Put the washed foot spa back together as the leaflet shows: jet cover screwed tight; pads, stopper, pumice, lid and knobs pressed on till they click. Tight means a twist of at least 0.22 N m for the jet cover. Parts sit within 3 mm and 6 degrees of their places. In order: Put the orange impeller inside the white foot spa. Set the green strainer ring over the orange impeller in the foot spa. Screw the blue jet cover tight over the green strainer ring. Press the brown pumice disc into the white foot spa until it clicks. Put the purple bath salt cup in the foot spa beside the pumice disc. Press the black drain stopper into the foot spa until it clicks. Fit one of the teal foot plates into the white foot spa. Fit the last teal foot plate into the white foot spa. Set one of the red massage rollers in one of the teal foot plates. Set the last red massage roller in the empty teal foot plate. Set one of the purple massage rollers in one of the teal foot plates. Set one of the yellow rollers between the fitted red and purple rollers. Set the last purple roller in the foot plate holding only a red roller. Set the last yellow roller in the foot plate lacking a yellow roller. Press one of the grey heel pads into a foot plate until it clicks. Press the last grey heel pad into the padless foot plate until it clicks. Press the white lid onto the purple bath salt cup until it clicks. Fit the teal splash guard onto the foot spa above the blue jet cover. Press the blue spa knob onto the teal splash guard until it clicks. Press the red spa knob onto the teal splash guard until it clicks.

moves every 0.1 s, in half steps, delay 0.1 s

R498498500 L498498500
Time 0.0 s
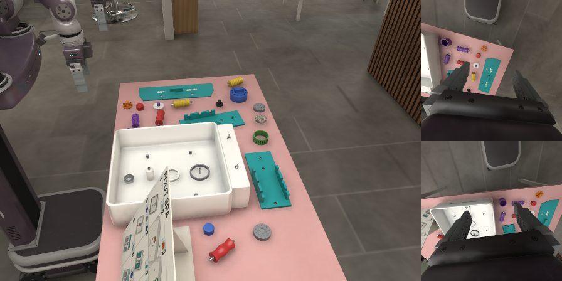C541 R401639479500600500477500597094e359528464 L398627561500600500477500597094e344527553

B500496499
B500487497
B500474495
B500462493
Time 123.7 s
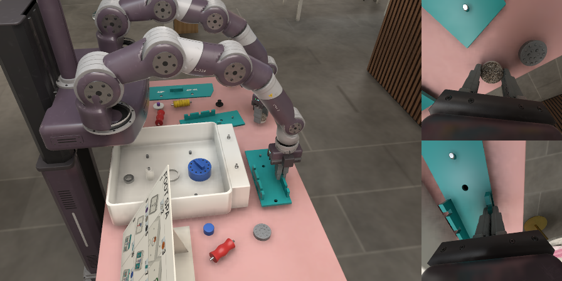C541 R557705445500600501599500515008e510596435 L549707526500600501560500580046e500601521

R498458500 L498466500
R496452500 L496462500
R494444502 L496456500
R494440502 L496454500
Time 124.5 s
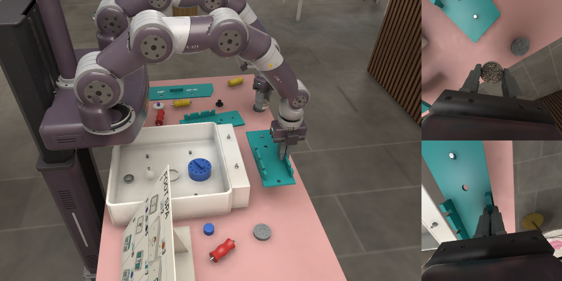C541 R556683445500600501599500515008e507578434 L549690526500600501560499580046e498586521

R502440498 L500458500
R500450498 L498466500
R498464500 L498478500
R498478500 L496486500
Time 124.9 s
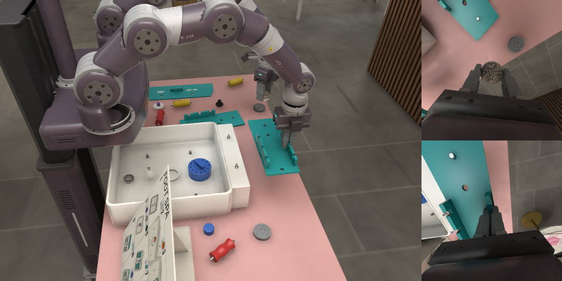C541 R557670444500600501599500514008e503569433 L549681526500600501560500580046e496579521

R498490500
L498496500
hold
hold
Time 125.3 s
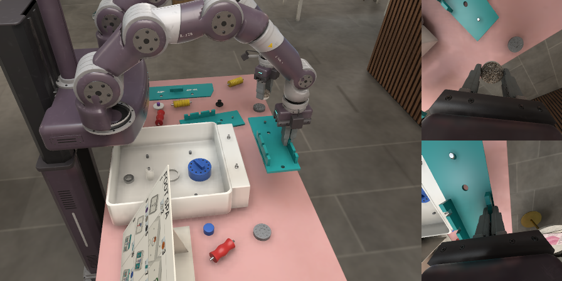C541 R557669445500600500599500515008e503568433 L549680526500600501560500580046e496578521

R496496496 L490498494
R496496490 L482496486
R496496486 L468492471
R498498480 L457488455
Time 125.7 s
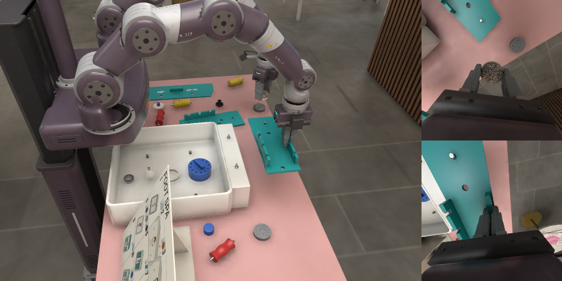C541 R557669443500600500599500515008e503568432 L546680523500600501560499580046e495575519

R498498472 L445486445
R499496466 L435488441
R499494462 L431486437
R499496456 L433484437
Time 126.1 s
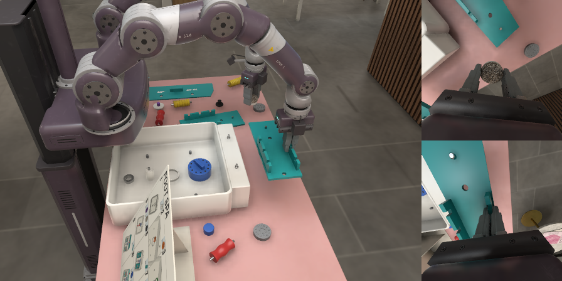C541 R557669436500600501599500515008e503567428 L533677510501600501560499580046e489565511

R499496452 L439486441
R499496450 L441490441
R499496450 L443494439
R501496450 L445498435
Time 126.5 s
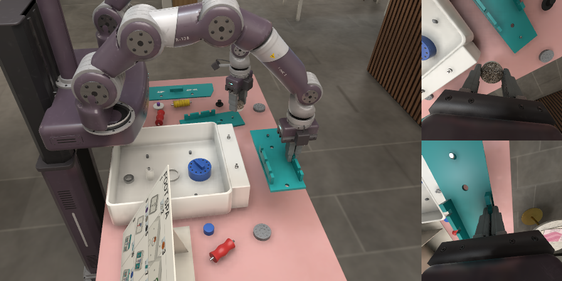C541 R557669425500600501599500515008e504567422 L520675497501600501560499580046e483559502

R503498450 L445500429
R501498452 L447500425
R501496452 L445500425
R503496450 L443500425498502500500
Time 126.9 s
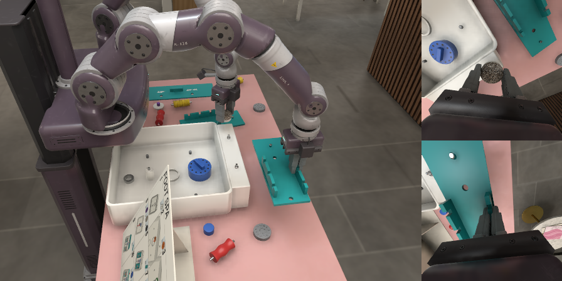C541 R558669415500600501599500515008e504567417 L510676483500600501560499580046e479557494

R501494452 L445500427
R499492454 L447502429
R499492458 L447504429
R501496464 L447504429
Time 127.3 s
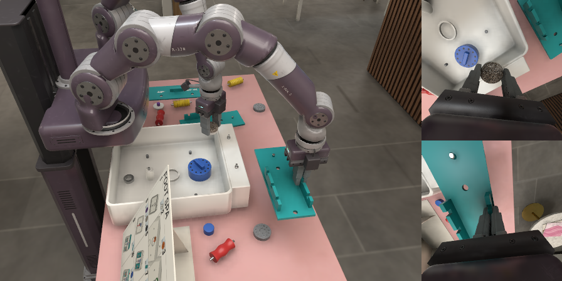C541 R559668403500600501599500515008e504568410 L497676464501600501560498580046e471556481

R498496472 L453504437
R498494480 L463502447
R498494488 L473500464496500500500
R496496496 L482498480
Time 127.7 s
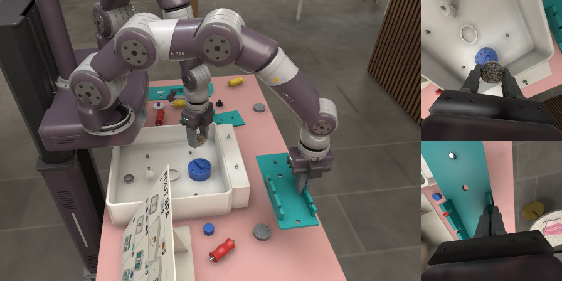C541 R559668397500600501599500515008e504569407 L489677453501600501560499580046e465557473

R498496500 L492498490
hold
hold
hold
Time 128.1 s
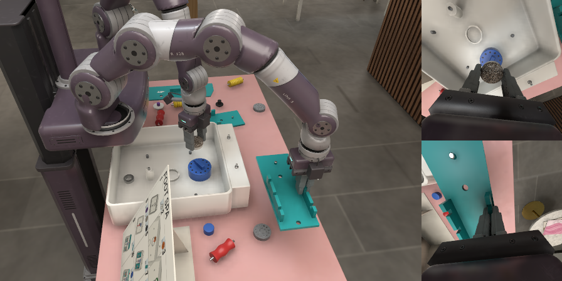C541 R559668397500600501599500515008e504569407 L488677451501600500560500580046e465557473

L496498502
hold
R496494504
hold
hold
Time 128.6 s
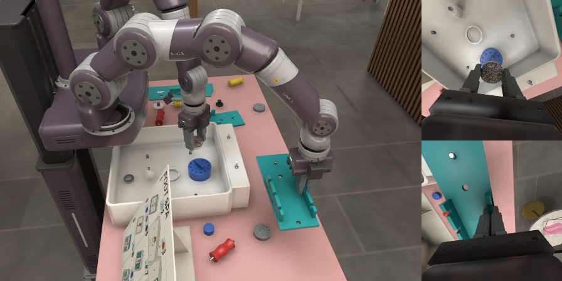C541 R559668397500600501599500514008e504569407 L488677451501600500560500580046e465557473

hold
B496500500
B485499500
B471498500
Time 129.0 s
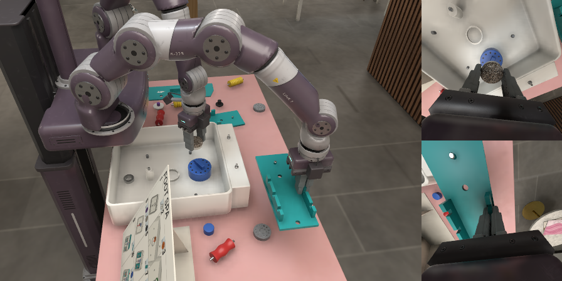C541 R558668397500600500599500514008e503569407 L487677451500600500560500580046e464557473

B457498501
B448497501
B445497500
B448497500
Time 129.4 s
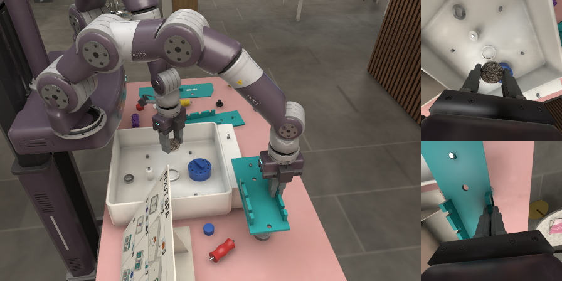C541 R534667392500600501599500515008e480568402 L463677447501600500560500580046e440557468

B456497500
B467498501
B482499501
hold
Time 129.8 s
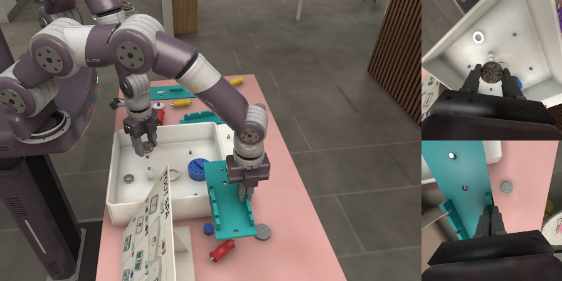C541 R520667390501600501599499515008e466569400 L448677444501600500560499580046e427557465

L506502504500500502500
hold
hold
hold
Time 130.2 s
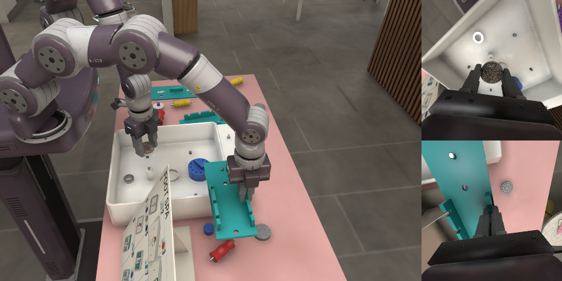C541 R522668390500600500599500515008e466569400 L450677444500600500560500580046e427557465

hold
hold
hold
L500504502
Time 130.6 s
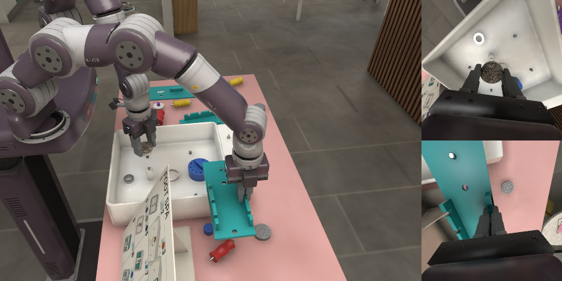C541 R521668390500600501599500515008e466569400 L449677444500600500560500580046e427557465

L498510502
L496520500
L494530500
L498536500
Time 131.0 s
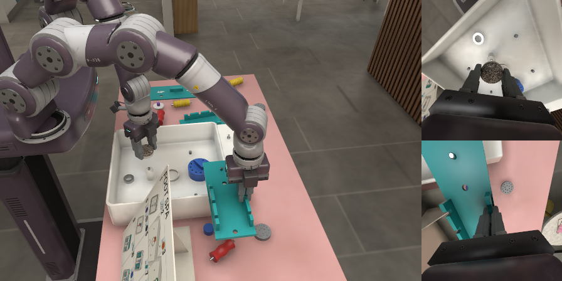C541 R521668390500600501599500515008e466569400 L449682444500600500560500580046e428561463

L500540500
L500536500
L498530500
L498524500
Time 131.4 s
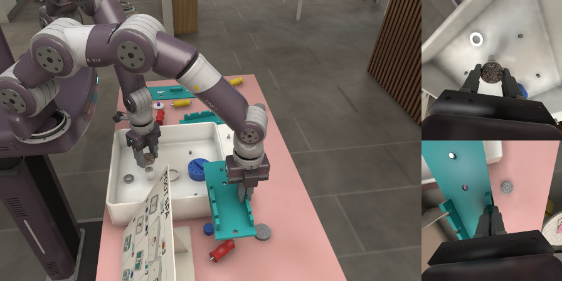C541 R521668390500600501599500515008e466569400 L450690443500600500560500580046e431568461

L498516502
L498510502
L496504500
L496500500
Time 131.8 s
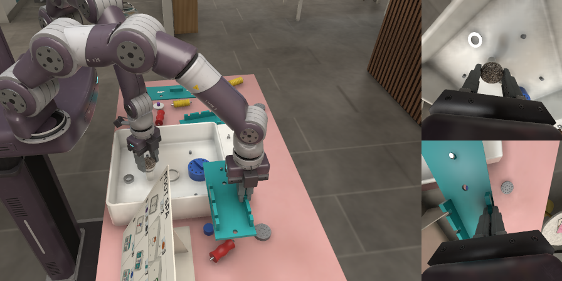C541 R521668390500600501599500515008e466569400 L449693443500600500560500580046e432570460

hold
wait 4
L498500504
hold
L498498502
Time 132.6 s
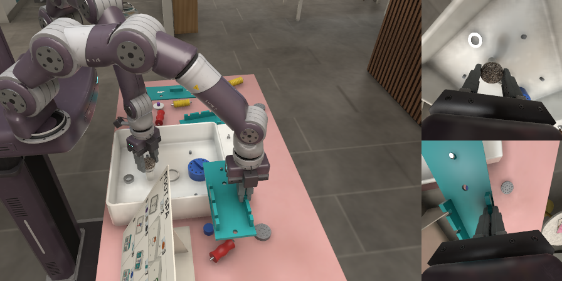C541 R521668390500600501599500515008e466569400 L449694443500600500560500580046e432571460

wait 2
L498500502
L498502502
L498502500
L498502500
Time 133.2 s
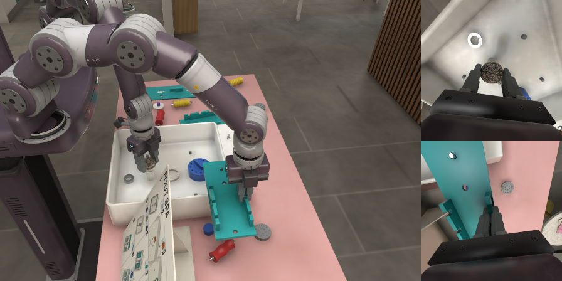C541 R521668390500600501599500515008e466569400 L449694443500600500560500580046e432571460

L498502502
hold
L496500502
L496500502
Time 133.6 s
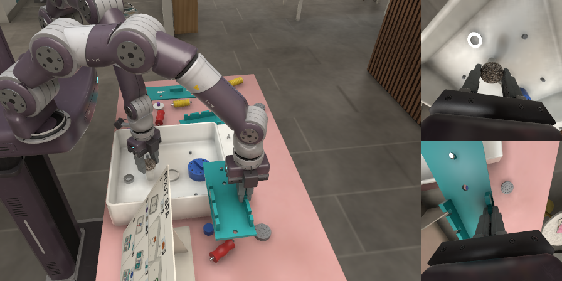C541 R521668390500600501599500515008e466569400 L449695443500600500560500580046e432572460

L498502502
L498502502
hold
L498502502
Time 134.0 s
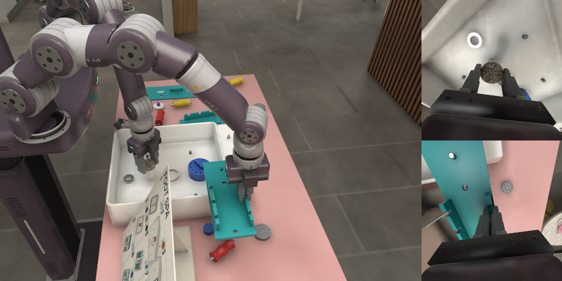C541 R521668390500600501599500515008e466569400 L449695443500600500560500580046e432572459

hold
L498500502
L498500502
hold
L498500502
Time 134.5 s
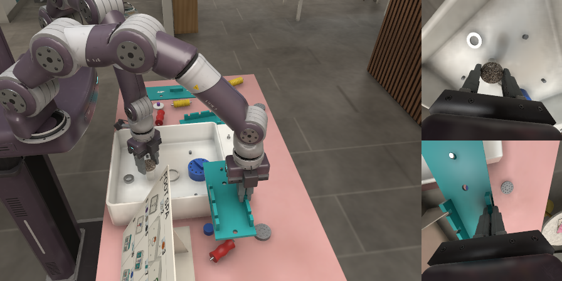C541 R521668390500600501599500515008e466569400 L450696443500600500560500580046e432573459

L496502502
hold
L498500502
L498500502
L496502502
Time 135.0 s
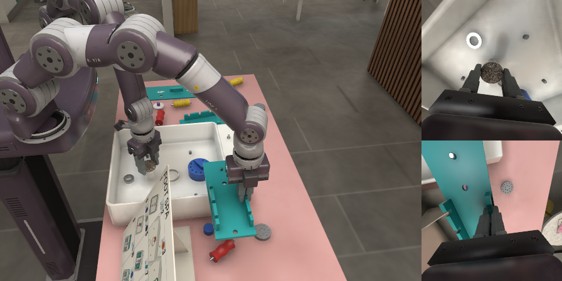C541 R521668390500600501599500515008e466569400 L450696443500600500560500580046e432573459

hold
L498498502
hold
hold
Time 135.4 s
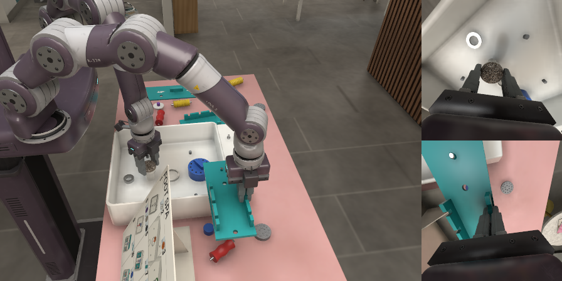C541 R521668390500600501599500515008e466569400 L450697443500600500560500580046e433573459

hold
hold
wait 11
L498498502500500500515
hold
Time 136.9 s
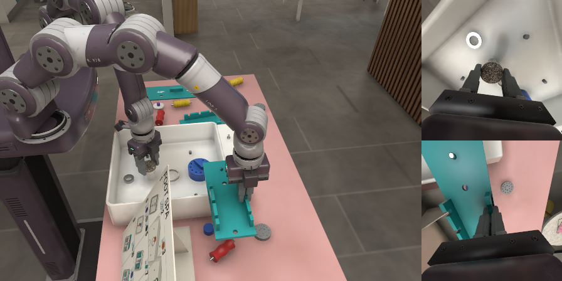C541 R521668390500600501599500515008e466569400 L450697443500600500560500580046e433573459

hold
hold
hold
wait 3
L498492502
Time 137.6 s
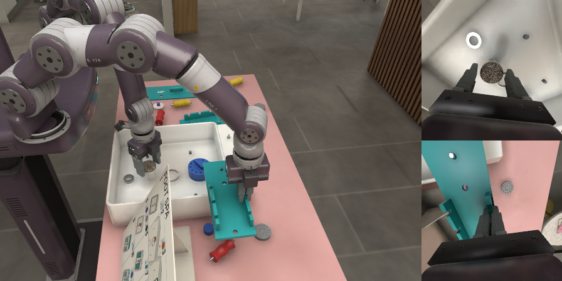C541 R521668390500600501599500515008e466569400 L450697443500600500560500580061e433573459

L498486502
L496476502
L492466504
L488454516
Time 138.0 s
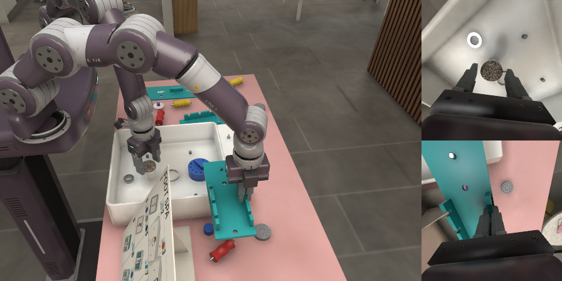C541 R521668390500600501599500515008e466569400 L449693444500600500560500580061e431569460

L483446528
L477448542
L471458553500502500500
L465474561
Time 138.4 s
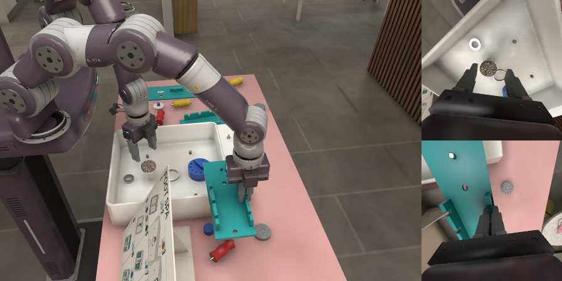C541 R521668390500600501599500515008e466569400 L446683449501600499560500580061e428560465

L461488565502504500500
L469494551
L484498524
L496500508
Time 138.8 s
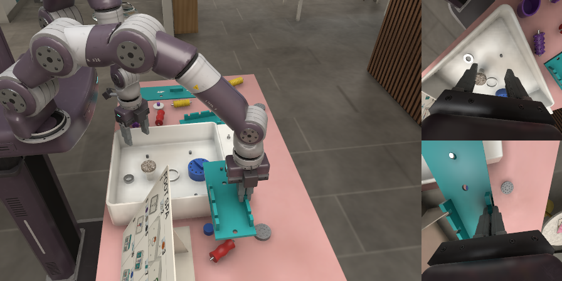C541 R521668390500600501599500515008e466569400 L439679462501600500562500578061e425554472

hold
L498498502
hold
hold
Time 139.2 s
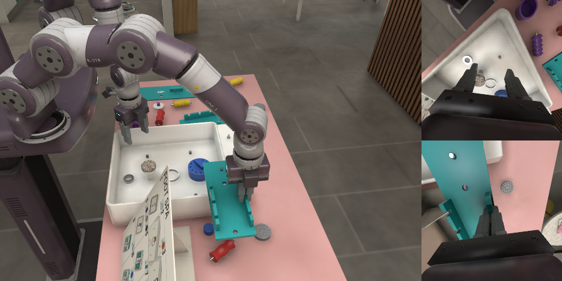C541 R521668390500600501599500515008e466569400 L439679462501600500562500579061e426554472

L498500504500504500500
L498502508500508500500
L496502518500516500500
L493500526500522500500
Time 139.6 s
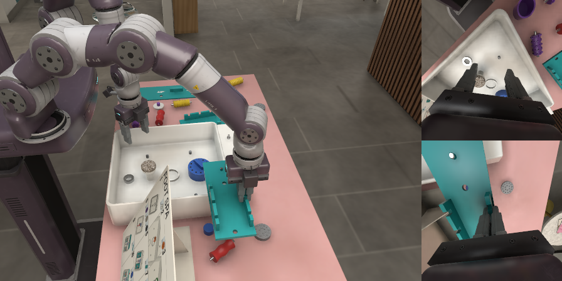C541 R521668390500600501599500515008e466569400 L439680464500600500567500574061e426554473

L493502532500528500500
Re502500500 L493502534500532500500e502504522
Re502498500 L491502536500532500500e495504530
Re502498500 L491502538500532500500e493504532
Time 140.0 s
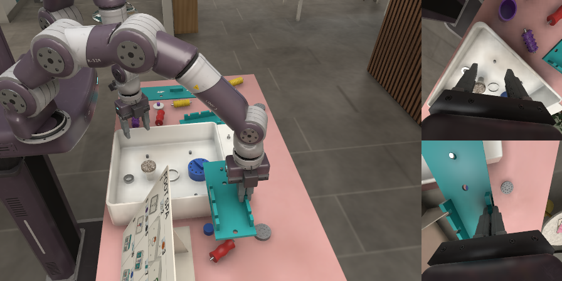C541 R521668390500600501599500515008e466568400 L438681471500600500583500556061e427555478

Re502498500 L487502542500530500500e495502532
L483502546500528500500e501500530
L475502553500526500500e515498526
Re498506500 L469504559500522502500e519500530
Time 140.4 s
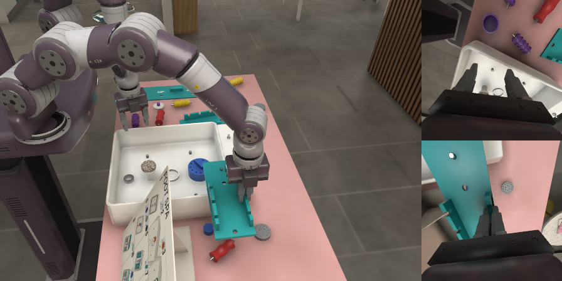C541 R521668390500600501599500515008e467568400 L435681479501600500592500539061e427555482

L463506561500518500500e515506538
Re498502500 L459510559500516500500e507510538
L465514549502512500500
L473524535502508498500
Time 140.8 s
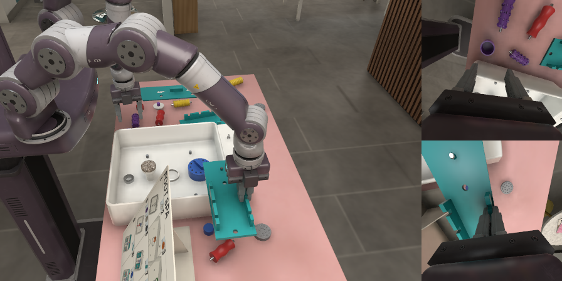C541 R521668390500600501599500515008e466568400 L426684493500600499597501525061e431557492

L480532522502504498500
L484538510
L484536506
L486528504500500500500
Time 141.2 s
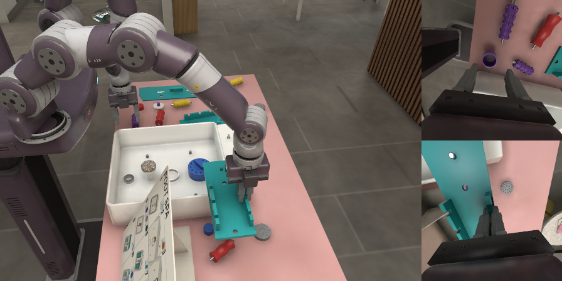C541 R521668390500600501599500515008e466568400 L423692496500600500597500523061e435566493

L488520504
L492512504
hold
hold
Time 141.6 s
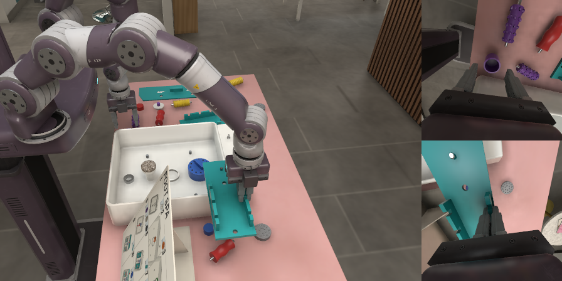C541 R521668390500600501599500515008e466568400 L421695497500600500597500523061e437570493

hold
L498502500
L498506500
L498510500
L498516502
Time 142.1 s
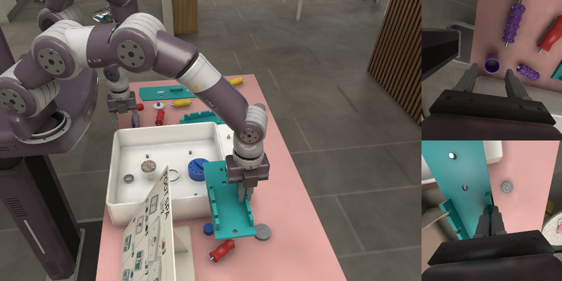C541 R521668390500600501599500515008e466568400 L421697497500600500597500523061e437572493

L498520502
L496524500
L496526498
L496524500
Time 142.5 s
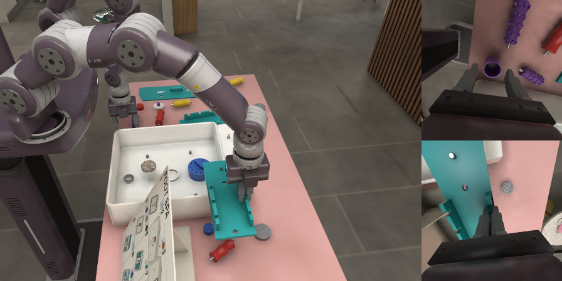C541 R521668390500600501599500515008e466568400 L421702496500600500597500523061e439578492

L498522500
L500520500
L500514500
L498506502
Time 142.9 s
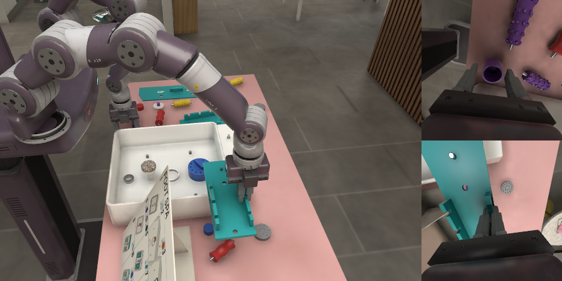C541 R521668390500600501599500515008e466568400 L421707496500600500597500523061e440583492

L498502502
hold
hold
L498498500500500500496
hold
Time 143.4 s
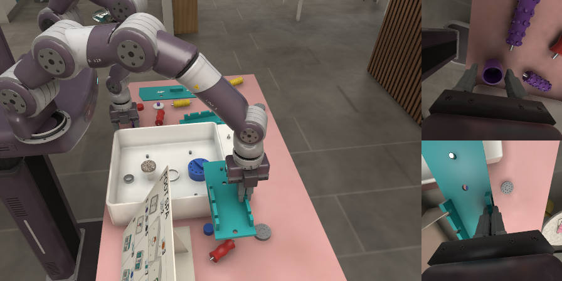C541 R521668390500600501599500515008e466568400 L421707496500600500597500523061e440583492

L498498502500500500496
L498500502
L498500500500500498496
hold
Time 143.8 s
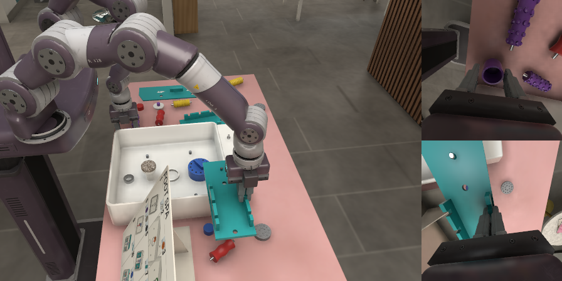C541 R521668390500600501599500515008e466568400 L421707496500600500597500523050e440583491

L498498502500500500496
hold
L498500502500500500496
hold
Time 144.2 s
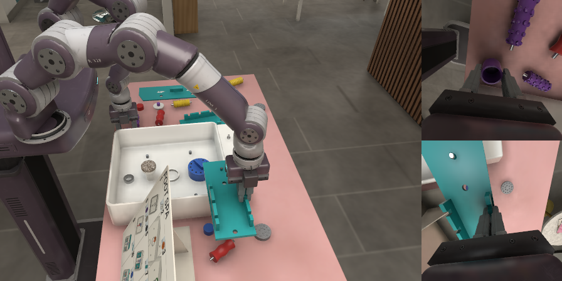C541 R521668390500600501599500515008e466568400 L421707496500600500597500523046e440583491

L498500500500500500496
hold
hold
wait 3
L498492502
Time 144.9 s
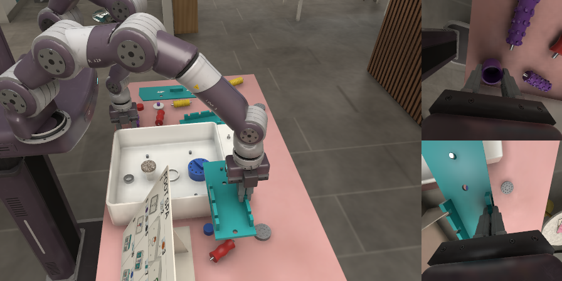C541 R521668390500600501599500515008e466568400 L421707496500600500597500523043e440583491

L498484500
L498472500
L500460500
L506448502
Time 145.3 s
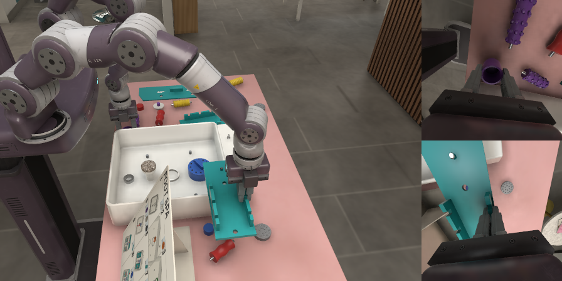C541 R521668390500600501599500515008e466568400 L421703496500600500597500523043e439577491

L512440506
L518432508
L522428508
L530436501500496500500
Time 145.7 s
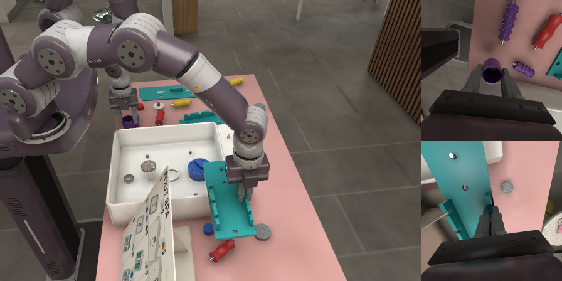C541 R521668390500600501599500515008e466568400 L425688497500600500597500523043e433560496

L538446493500490500500
L540460479500482502500
L543472467500476500500e498476476
Re498504500 L545484459500472500500e513488470
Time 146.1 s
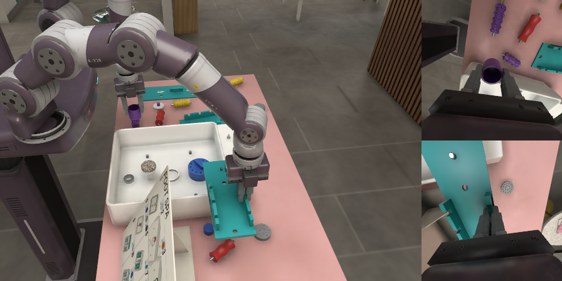C541 R521668390500600500599500515008e467568400 L433678494500600500595500533043e429550494

L545490457500470500500
L545492453500468500500
L547492451500470498500
L539496455500474498500
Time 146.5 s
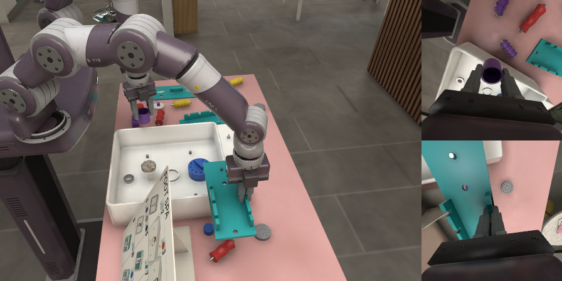C541 R521668390500600500599500515008e466569400 L442676485500600500586500551043e432550489

L527498461498480500500
L521500464498482500500
L527502459500480498500
L533504447500474498500
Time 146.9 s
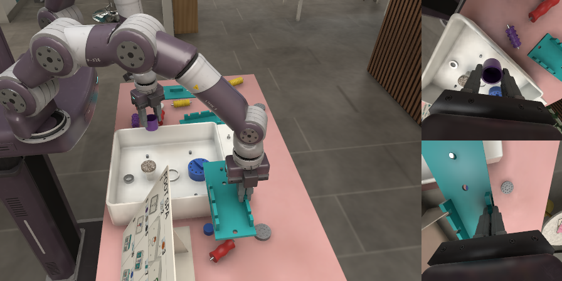C541 R521668390500600500599500515008e466569400 L451676474500600501574500567043e433552481

L537506437498472500500
L543506429498470500500
L541508429498472500500
L535510433498474498500
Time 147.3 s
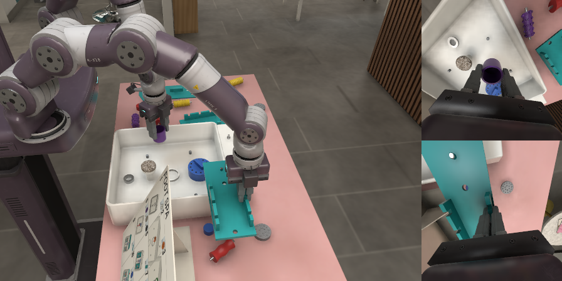C541 R521668390500600501599500515008e466569400 L460678459499600501558499582043e436558473

L529518445498480498500
L521528458498486498500
L513536472498492500500
L504542484
